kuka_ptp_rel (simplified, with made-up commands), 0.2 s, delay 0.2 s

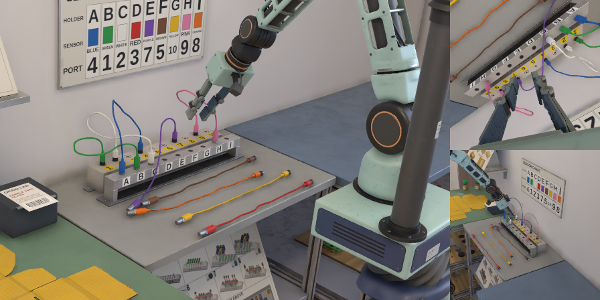R joints 5 19 2 119 22 11 -5, 584 -6 197, 52 6 -85, 26 94 22, 31. Torso joints 352. Base. Camera -614 1305 855, 59 -70 -39, -74 -67 9

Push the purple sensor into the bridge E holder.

PTP_REL {A1 -1.85, A2 3.02, A3 -1.07, A4 -4.11, A5 4.82, A6 7.23, A7 6.50}
